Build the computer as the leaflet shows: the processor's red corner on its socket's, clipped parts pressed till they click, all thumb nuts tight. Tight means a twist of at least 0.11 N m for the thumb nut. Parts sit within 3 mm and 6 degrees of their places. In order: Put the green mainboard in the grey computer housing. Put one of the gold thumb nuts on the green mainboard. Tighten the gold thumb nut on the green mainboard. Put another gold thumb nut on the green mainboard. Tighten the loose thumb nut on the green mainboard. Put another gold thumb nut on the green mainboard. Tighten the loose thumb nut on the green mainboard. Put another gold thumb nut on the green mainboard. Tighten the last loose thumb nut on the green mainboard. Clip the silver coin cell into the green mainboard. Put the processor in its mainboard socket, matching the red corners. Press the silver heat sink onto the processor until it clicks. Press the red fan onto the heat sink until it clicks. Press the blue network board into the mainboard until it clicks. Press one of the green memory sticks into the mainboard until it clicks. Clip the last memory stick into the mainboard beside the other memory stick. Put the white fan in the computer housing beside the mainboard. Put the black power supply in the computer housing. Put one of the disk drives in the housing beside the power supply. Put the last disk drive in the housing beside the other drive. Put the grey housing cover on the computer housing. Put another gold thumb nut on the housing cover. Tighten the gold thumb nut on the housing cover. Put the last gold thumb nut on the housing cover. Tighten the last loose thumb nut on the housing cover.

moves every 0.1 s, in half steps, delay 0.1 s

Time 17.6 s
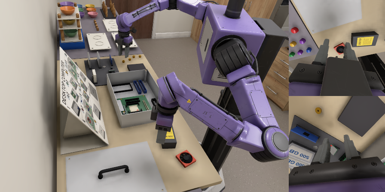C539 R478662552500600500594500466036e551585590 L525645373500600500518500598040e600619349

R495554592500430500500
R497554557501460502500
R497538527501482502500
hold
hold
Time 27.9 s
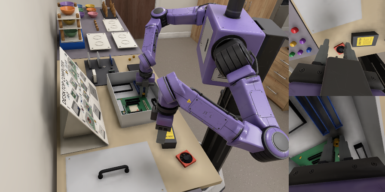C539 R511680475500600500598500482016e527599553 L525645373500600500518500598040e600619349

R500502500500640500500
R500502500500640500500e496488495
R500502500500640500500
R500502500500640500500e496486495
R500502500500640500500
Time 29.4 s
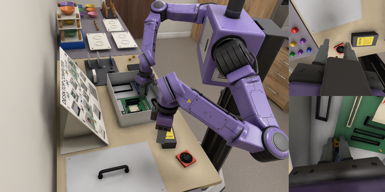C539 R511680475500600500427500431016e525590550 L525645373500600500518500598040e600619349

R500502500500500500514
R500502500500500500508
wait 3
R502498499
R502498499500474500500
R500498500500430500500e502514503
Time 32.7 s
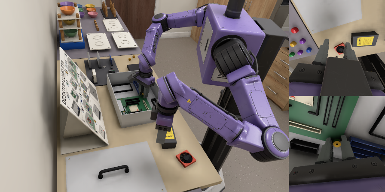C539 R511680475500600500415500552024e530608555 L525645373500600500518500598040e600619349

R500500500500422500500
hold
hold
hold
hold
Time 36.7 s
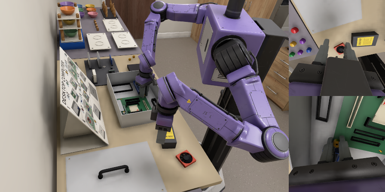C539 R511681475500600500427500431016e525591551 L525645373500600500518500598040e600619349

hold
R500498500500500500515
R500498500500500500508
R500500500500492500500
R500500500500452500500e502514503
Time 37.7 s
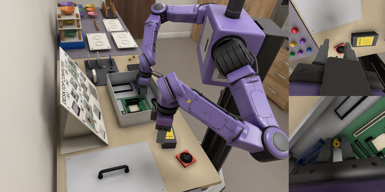C539 R511680475500600500499500400024e526594552 L525645373500600500518500598040e600619349

R500502500500352500500e505526504
R500500500500352500500e505524504
R500500500500352500500e506522505
R500500500500352500500e506522505
R500500500500352500500
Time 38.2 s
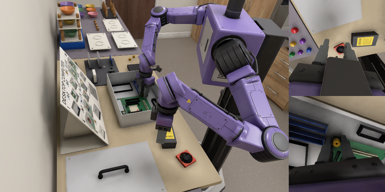C539 R511680475500600500586500449024e527599553 L525645373500600500518500598040e600619349

R500500500500352500500e505518504
R500500500500352500500
R501500502500352500500e506520505
R500500500498352501500
R500500500500352500500e507520507
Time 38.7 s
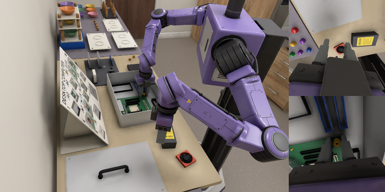C539 R511680475500600500588500548024e528602554 L525645373500600500518500598040e600619349

R500500500500352500500
R500500500500354500500e507520503
R500500500500352500500
R500500500500352500500e508520504
R498500501498352501500
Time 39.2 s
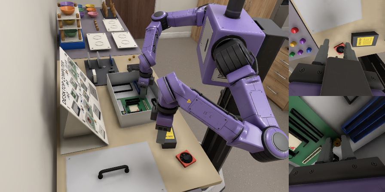C539 R511680475500600500502500600024e529605554 L525645373500600500518500598040e600619349

R500500500499352498500e508520504
R501500502499352498500
R500500500500352500500e507518503
R500500500498352501500
R500500500500360500500e507516503
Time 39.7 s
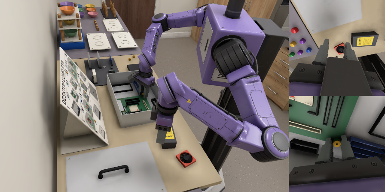C539 R511680475500600500415500553024e530608555 L525645373500600500518500598040e600619349

R500500500500398500500
hold
hold
hold
hold
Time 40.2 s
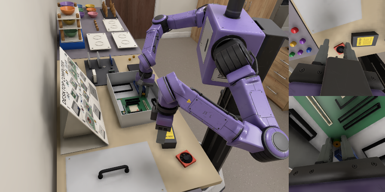C539 R511680475500600500401500510024e531610555 L525645373500600500518500598040e600619349

R500500500500500500476
hold
hold
hold
R500500500500508500500
R500500500500546500500e500500500
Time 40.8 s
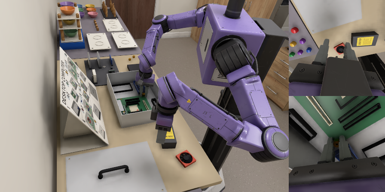C539 R511681475500600500401500510016e531610555 L525645373500600500518500598040e600619349

R500500500500592500500
R500500500500626500500e496488501
R501500502500642500500e496486501
R501500502500646500500e496488501
R501500502500648500500e496490498
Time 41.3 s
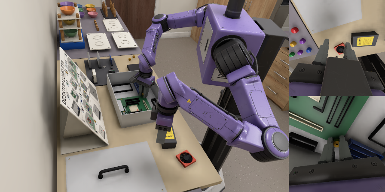C539 R511681475500600500430500572016e530608555 L525645373500600500518500598040e600619349

R503500500500648500500
R502498499500648500500e495488496
R502498499500648500500
R502498499500648500500e495486496
R502498499500648500500
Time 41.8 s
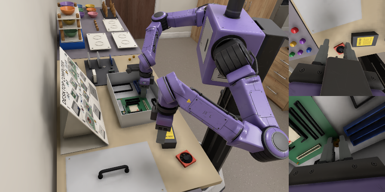C539 R511681475500600500527500596016e529604555 L525645373500600500518500598040e600619349

R502498499500648500500e495486496
R502498499500648500500
R502498499500648500500e495486496
R502498499500648500500e494484495
R502498499500648500500e494486492
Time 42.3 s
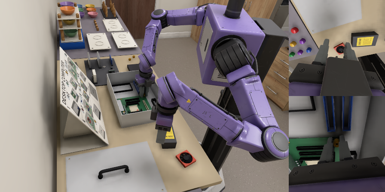C539 R511681475500600500597500525016e528601554 L525645373500600500518500598040e600619349

R502498499500648500500e495482496
R500498500500648500500
R500498500500648500500e495480496
R499498498500648500500
R499498498500648500500e495484494
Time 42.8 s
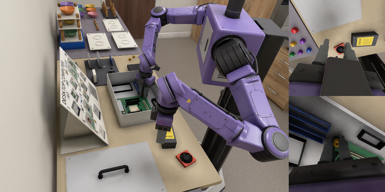C539 R511681475500600500571500429016e527597553 L525645373500600500518500598040e600619349

R499498498500648500500
R500498500500648500500e495482494
R500498500500648500500e495480494
R500498500500648500500e496484495
R500498500500640500500
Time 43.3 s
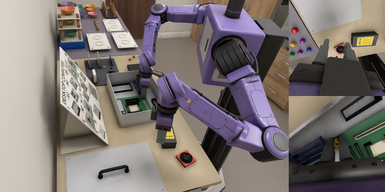C539 R511681475500600500475500403016e526593551 L525645373500600500518500598040e600619349

R500498500500602500500
R500498500500558500500
hold
hold
hold
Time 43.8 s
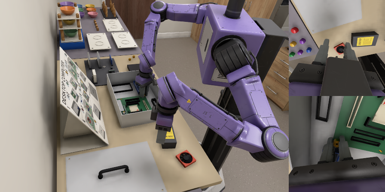C539 R511681475500600500427500431016e525591550 L525645373500600500518500598040e600619349

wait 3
R500496500
hold
hold
R500496500500500500515
R500496500500500500508
hold
hold
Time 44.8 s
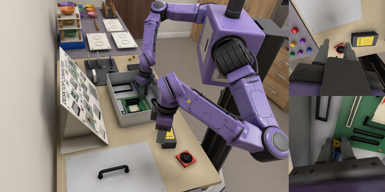C539 R511680475500600500427500431024e525590550 L525645373500600500518500598040e600619349

R500500500500476500500e501508502
R500500500500430500500e502516503
R500500500500388500500e505524511
R501500502500364500500
R501500502500356500500e505522506
R500500500500352500500e505522506
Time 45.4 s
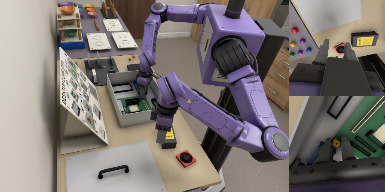C539 R511680475500600500478500402024e526594552 L525645373500600500518500598040e600619349

R500502500500352500500e506524508
R500500500500352500500e505524504
R501500502500352500500e506524505
R500500500500352500500
R500500500500352500500e506522505
